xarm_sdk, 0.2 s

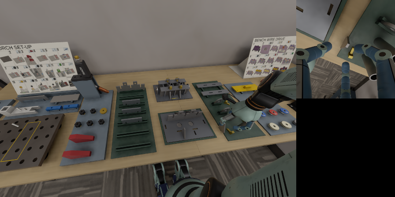R 227 -236 78, 0 -1 -100, -1 -100 1, 49, tips 0 -39 147, 25 14 147, -26 15 147. Base. Camera 60 199 536, 64 -9 -77, -14 -99 0
arm.set_servo_cartesian([226.9, -236.1, 77.9, 179.7, -0.1, -0.5])
arm.set_gripper_position(294)
arm.move_thumb(0.0, -39.5, 146.8)
arm.move_index(24.6, 14.2, 146.9)
arm.move_middle(-25.7, 14.9, 146.9)
base.move(0.0, 0.0, 0.0)

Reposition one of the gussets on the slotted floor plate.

arm.set_servo_cartesian([226.8, -236.1, 76.0, 179.7, -0.1, -0.5])
arm.set_gripper_position(216)
arm.move_thumb(0.0, -27.1, 146.8)
arm.move_index(20.7, 12.2, 146.8)
arm.move_middle(-21.4, 12.4, 146.9)
base.move(-0.1, -0.2, 0.0)
